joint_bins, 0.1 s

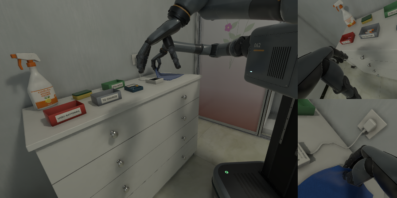R joints 3 84 8 98 65 -70 35, 547 -579 222, 0 0 -100, 91 -42 0, 3, tips 17 40 121, 25 59 123, 6 60 124, -13 57 121. L joints 81 66 -53 124 70 -92 74, 550 95 330, 0 0 -100, -100 0 0, 96, tips 17 13 122, 29 -106 123, 6 -107 125, -18 -107 121. Torso joints 480. Camera 569 550 390, 6 -93 -35, -100 -3 -9

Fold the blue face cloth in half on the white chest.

125 129 129 135 120 121 149 1 128 128 128 128 128 128 128 128 128 128 128 128 128 128 128 128 128 128 128 255 128 128 128 128 128 128 128 128 128 128 128 128 128
